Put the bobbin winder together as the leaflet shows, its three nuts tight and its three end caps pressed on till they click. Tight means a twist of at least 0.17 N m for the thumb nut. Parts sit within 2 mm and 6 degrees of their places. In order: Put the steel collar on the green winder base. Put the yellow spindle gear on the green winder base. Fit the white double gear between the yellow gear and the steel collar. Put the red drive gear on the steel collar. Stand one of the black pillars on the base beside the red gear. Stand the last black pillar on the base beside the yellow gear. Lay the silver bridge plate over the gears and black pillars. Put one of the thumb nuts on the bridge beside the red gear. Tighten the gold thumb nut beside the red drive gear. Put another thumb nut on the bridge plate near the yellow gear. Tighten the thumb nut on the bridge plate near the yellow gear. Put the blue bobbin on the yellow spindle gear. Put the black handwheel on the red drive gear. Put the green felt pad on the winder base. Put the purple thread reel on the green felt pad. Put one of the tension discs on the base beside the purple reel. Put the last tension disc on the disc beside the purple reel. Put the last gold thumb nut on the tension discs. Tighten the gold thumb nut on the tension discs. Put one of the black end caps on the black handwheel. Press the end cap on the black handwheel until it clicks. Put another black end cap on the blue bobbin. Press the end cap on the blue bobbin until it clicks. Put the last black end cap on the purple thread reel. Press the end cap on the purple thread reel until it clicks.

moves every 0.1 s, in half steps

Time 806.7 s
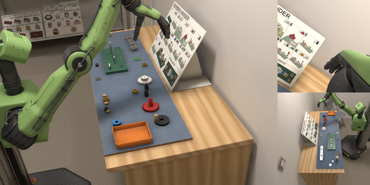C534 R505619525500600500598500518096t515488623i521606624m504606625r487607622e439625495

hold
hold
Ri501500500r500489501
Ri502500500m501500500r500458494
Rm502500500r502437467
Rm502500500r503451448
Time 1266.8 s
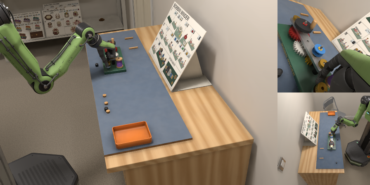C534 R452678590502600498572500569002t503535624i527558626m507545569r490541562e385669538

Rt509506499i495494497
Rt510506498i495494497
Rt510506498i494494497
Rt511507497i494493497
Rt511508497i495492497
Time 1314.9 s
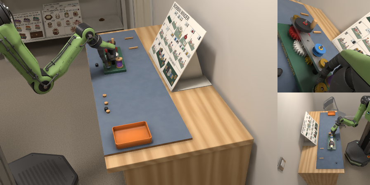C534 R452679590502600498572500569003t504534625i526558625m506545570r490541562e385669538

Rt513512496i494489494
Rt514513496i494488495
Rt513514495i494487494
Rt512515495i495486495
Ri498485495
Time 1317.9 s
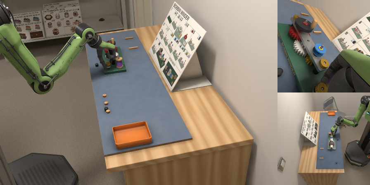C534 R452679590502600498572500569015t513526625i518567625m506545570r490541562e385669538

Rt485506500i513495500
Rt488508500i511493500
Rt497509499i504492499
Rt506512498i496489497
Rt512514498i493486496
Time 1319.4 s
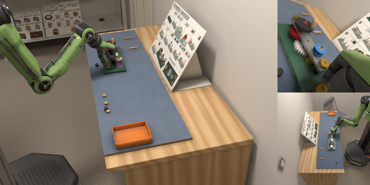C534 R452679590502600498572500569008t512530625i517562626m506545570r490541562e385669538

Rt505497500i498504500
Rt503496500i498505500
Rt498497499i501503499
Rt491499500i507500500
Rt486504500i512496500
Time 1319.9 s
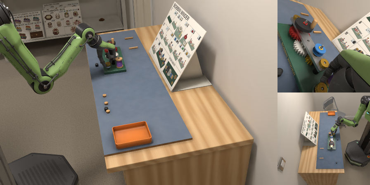C534 R452679590502600498572500569015t510526624i520567625m506545570r490541562e385669538

Rt486507500i513493500
Rt493509500i507492499
Rt503511499i499490498
Rt510514498i493487496
Rt512513498i493486496
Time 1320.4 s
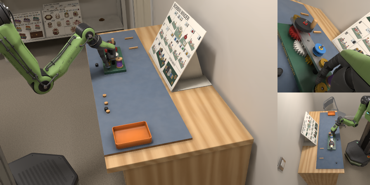C534 R452679590502600498572500569000t502537624i527557625m506545570r490541562e385669537

Rt513508499i495490496
Ri495490496
Rt513509498i494490495
Rt514510497i494489495
Rt514512496i494489495
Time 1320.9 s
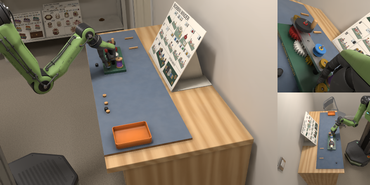C534 R452679590502600498572500569004t504534624i523559625m506545570r490541562e385669538

Rt515513496i495488495
Rt514514495i495487495
Rt514515495
Ri499486495
Rt508511497i500490497
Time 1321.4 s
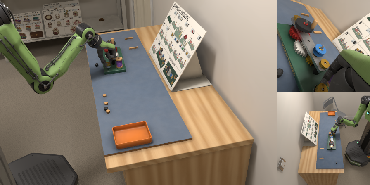C534 R452679590502600498572500569008t509531624i516562625m506545570r490541562e385669538

Rt507502499i499499499
Rt507495500i498505500
Ri499505500
hold
Rt500499500
Rt499500500i501501500
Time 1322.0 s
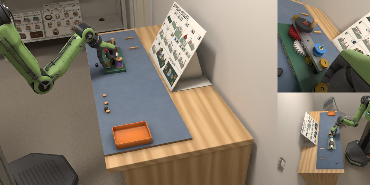C534 R452679590502600498572500569016t515526624i515568625m506545570r490541562e385669538

Rt500501500i500499500
Rt500500501i499500500m500500502r500500501
Ri499500500r500499503
Rm500500502r500499503
Rt500506500i501495500m500499503
Rt500507499
Rt500507499i501494500m500499502
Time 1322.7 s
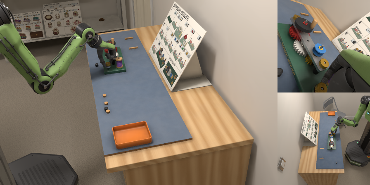C534 R452679590502600498572500569011t515529625i515565626m506544573r490540566e385669537

Rt500505499i500496499
Rt501510497i501491497m500500498r500500498
Rt501515495i502486495m500500497r500500497
Rt501516495i502486495m500500497
Ri502486496m500500497r500500497
Rm500500497r500500497
Rm500500497
Rt502513497i502488497m500500497r500501497
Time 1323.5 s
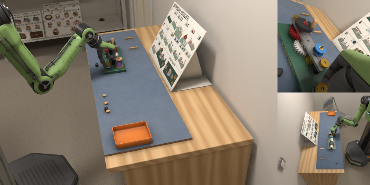C534 R452679590502600498572500569009t515530624i515564625m507544569r490540560e385669537

Rt502509498i501493498m500500497
Rt501507498i500494498m500500497r500501498
Rr500501499
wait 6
Rt501509498i502491498m500500501r500500501
Rt500497500i500503500m500500502r500500502
Rt499495500i501505500m500500503r500499503
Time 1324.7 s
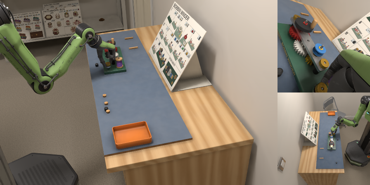C534 R452679590502600498572500569012t515528624i516566625m507544566r490542559e385669537

Rt494497500i506504500m500500503
Rt488501500i511499500m500500503r500500502
Rt485506500i513494500
Rt489508500i509492500r500500502
Rt499510500i502491499m500500501
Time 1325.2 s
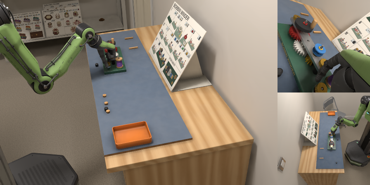C534 R452679590502600498572500569006t499531625i530562625m507544570r490541562e385669538

Rt508513499i495488497
Rt512514498i493486496m500500501
Rt513508499i495490497m500500501r500500501
Ri495491497
Rt513508499i494491496
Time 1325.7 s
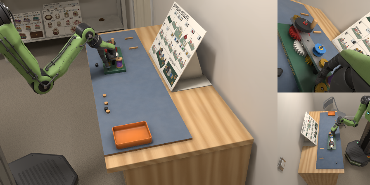C534 R452679590502600498572500569000t502535624i527558625m507544571r490541563e385669538

Rt513509497m500500501
Rt515510497i494490495
Rt516511496i494490495
Ri494490495
Rt516513496
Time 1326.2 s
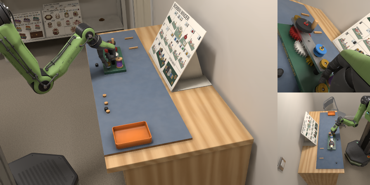C534 R452679590502600498572500570005t504533623i519561625m507544572r490541564e385669538

Ri497488496
Rt511496501i497503500
Rt509493501i497506500
Rt509493501i499507500
Rt499496500i504504500
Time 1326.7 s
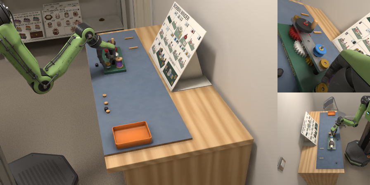C534 R452679590502600498572500569015t515526624i515568625m507544572r490541564e385669538

Rt491500500i510500500
Rt486505500i513495500
Rt487508500i512493500
Rt495509500i505492500
Rt504511499i497489498
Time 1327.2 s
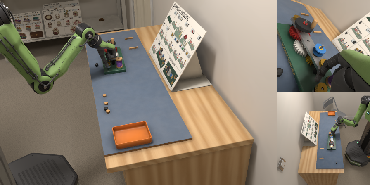C534 R452679590502600498572500569004t500533624i531560625m507544572r490541564e385669538

Rt510514498i492486496
Rt513509500
Rt512508499
Ri495491497
Rt512509498i495491496
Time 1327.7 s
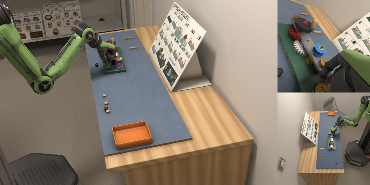C534 R452679590502600498572500569001t503535624i526558625m507544572r490541564e385669538

Rt513509498i495491496
Rt514510497i495490495
Ri495490496
Rt515511497i495490496
Rt516511497
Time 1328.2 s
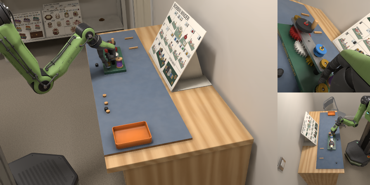C534 R452679590502600498572500570003t503534623i521560625m507544572r490541564e385669538

Rt512512497
Rt511507499i498495498
Rt509497501i498504500
Rt509492501i499509500
R502500495500502500500i499507500
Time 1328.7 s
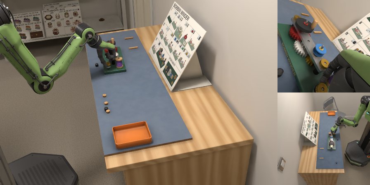C534 R452679590502600498572500569013t510527624i519567625m507544572r490541564e385669538

Rt504496500i498504500
Rt503498500i497501500
Rt504499500i497500500
Rt499500500i501500500
Rt501500500i499500500m500500502r500499501
Rr500499503
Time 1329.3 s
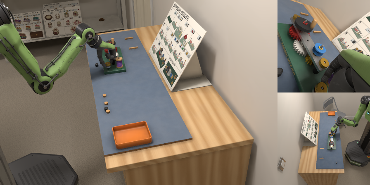C534 R452679590502600498572500569017t514525624i516569625m507544573r490541564e385669537

Rm499500502r500499502
R499500503497492497500
R499500503489480494500
R497500503483472492500
R497500503483468492500
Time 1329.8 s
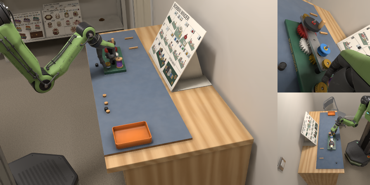C534 R452679590507599491561503579017t515525624i515569625m506544574r490540566e385668539

R497500503487476495500
hold
hold
Ri500501500
Rt501504500i500497500
hold
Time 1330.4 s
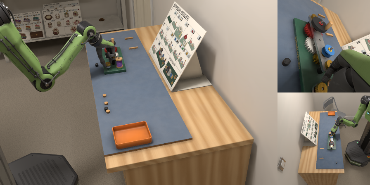C534 R452679590509599487555506583014t515527624i515568625m506544574r490540566e386668540

Rt500504500
Rt500503500i500497500
Rt500503500i500497500
Rt500498500i500497500
Rt499500500i499500500
Rt500506499i500495499m500500499r500500499
Rt501512497i501490497m500500497r500500497
Rt501514496i502487496
Rm500500497r500500497
Rt501513496i502487496m500500497r500500497
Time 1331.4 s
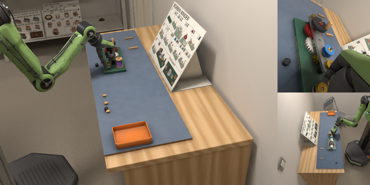C534 R452679590509599487555506583008t515531624i515564625m506544571r490540563e386668540

Rm500500497
Rm500500497r500501497
hold
Rm500500497r500501497
hold
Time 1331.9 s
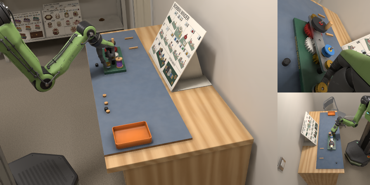C534 R452679590509599487555506583008t516531624i515564625m506544567r490541558e386668540

Rm500500497r500501498
hold
hold
Rm500501499r500501499
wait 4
Ri502488496m500500501r500500501
Rt500499499i500501499m500500502
Rt499495500i500505500m500500503r500499502
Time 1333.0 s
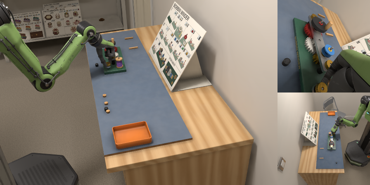C534 R452679590509599487555506583009t515530624i515564624m506545564r490543556e386668540

Rt496496500i504504500r500499502
Rt490500500i510500500m500500502r500499502
Rt486505500i513495500m500500502r500500502
Rt488507500i511494500r500500502
Rt496508500i504493500m500500502
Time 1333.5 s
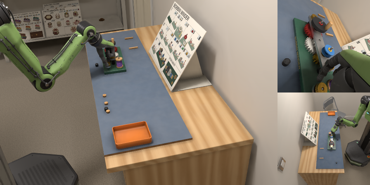C534 R452679590509599487555506583008t501531624i529564625m506545568r490542559e386668540

Rt505511499i497489498
Rt511514498i493485496r500500501
Rt514510499i494489497
hold
Rt512511498i494490496m500500501
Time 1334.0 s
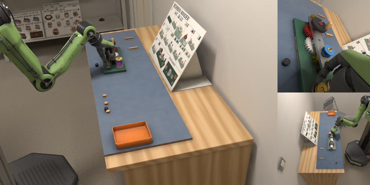C534 R452679590509599487555506583002t504535624i527559625m506545569r490542561e386668540

Rt512511497i494490495
Rt513512496
Rt514513496i495489495r500500501
Rt515514495i495489495
hold
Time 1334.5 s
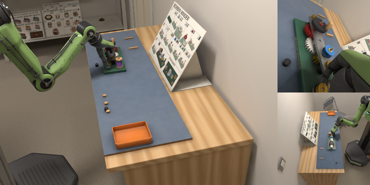C534 R452679590509599487555506583006t505532624i519561625m506545570r490542562e386668541

Rt515515495
Rt510499500i496502500
Rt510497500i497505500
Rt509496500i498506500
Rt501498500i502504500
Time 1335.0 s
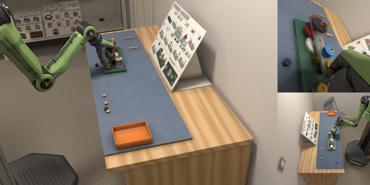C534 R452679590509599487555506583014t515527624i516567624m506545570r490542562e386668541

Rt493499500i507501500
Rt487503500i511497500
Rt487507500i512493500
Rt492508500i507493500
Rt502510500i500490499
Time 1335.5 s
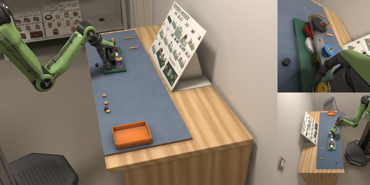C534 R452679590509599487555506583004t500533624i530561625m506545570r490542562e386668540

Rt509513499i494487497
Rt512514497i493486495
Rt513510498i495490496
Ri495490496
Ri495490496
Rt512511497i494490495
Rt513512496
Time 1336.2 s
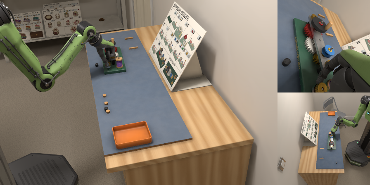C534 R452679590509599487555506583003t504534624i525559625m506545570r490542562e386668540

Ri495489495
Rt514513496i496489496
Rt514514496
Ri498489496
Rt509512497i498491497
Rt507502499i499500499
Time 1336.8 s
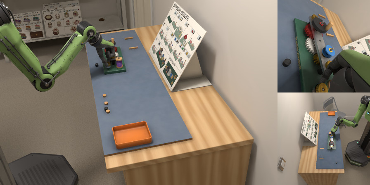C534 R452679590509599487555506583006t506532624i520561625m506545570r490542562e386668541

Rt506495500i500507500
Ri500507500
Rt505497500i499505500
Rt503499500i497502500
Rt503499500i496501500
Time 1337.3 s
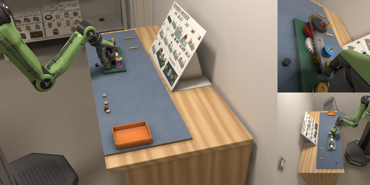C534 R452679590509599487555506583015t513526624i518568624m506545570r490542562e386668540

Rt499500500i501500500
Rt500499501i500499501m500499502r500499501
Rt501499501i498499501m500499504r500498504
Rm500499504
R500494500500502500500t502499500i499501500m500500502
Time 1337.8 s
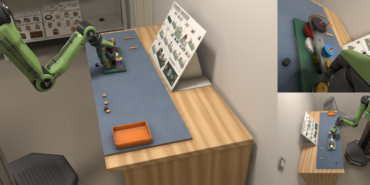C534 R452679590509599487555506583016t514525625i515568626m506543574r490540565e386668540

R500478500503506503500t501499500i500501500m500500501
R504458505506510504500
R509442515509510505500
R516438534509506505500
R528452560507500506500
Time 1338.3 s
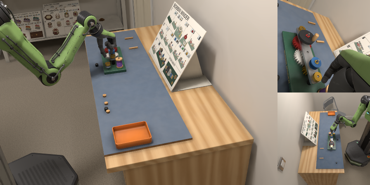C534 R454666595505600493560503580017t515524624i515569625m506543574r490540566e392664546

R537468580507496506500
R539480590507498506500
R540484592508498503500
R540486592508500503500
R540484592508500503500
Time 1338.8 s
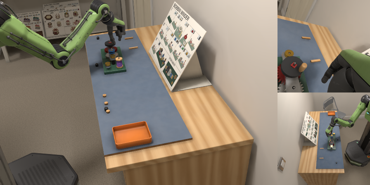C534 R465661619500600498559501581017t515524624i515569625m506543574r490540566e402652560

R540486592505498502500
R538488586504494498500
R529490568
R519492546
hold
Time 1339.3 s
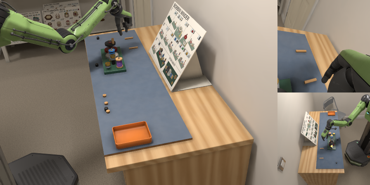C534 R472658636500600500557500582017t515524624i515569625m506543574r490540566e411638569

R503500505
R500502500500500500500
hold
hold
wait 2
B500500506
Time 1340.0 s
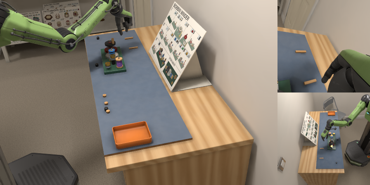C534 R472659636500600500557500582017t515524624i515569625m506543574r490540566e411637570

B500500520
R499500503 B500500537
R497500503 B500500552
R497500503 B500500563
R499500503500498500500 B500500569
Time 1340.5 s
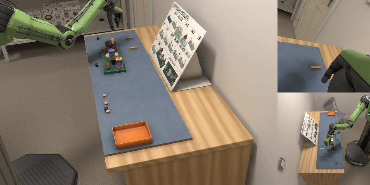C534 R457659656500600500544500590017t515524624i515569625m506543574r490540566e406637581

B500500570
B500500568
B500500560
B500500549
B500500534
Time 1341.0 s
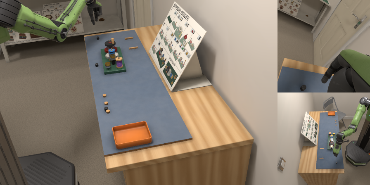C534 R427659683500600500522500598017t515524624i515569625m506543574r490540566e395637598

R501500497 B500500517
R503500497500500500500
hold
hold
hold
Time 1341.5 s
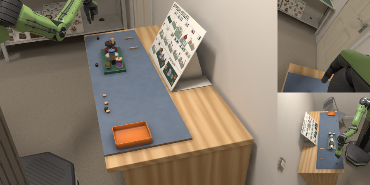C534 R424659685500600500519500598017t515524624i515569625m506543574r490540566e393637600

hold
R504518505500502500500
R510538513500504500500
R516562521500506500500
R519574527500506500500
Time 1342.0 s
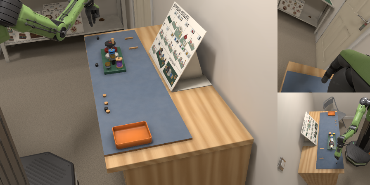C534 R425666688500600500521500598017t515524624i515569625m506543574r490540566e394637600

R517576523500506500500
R516564519502506499500
R510550511
R504536505
R501518502
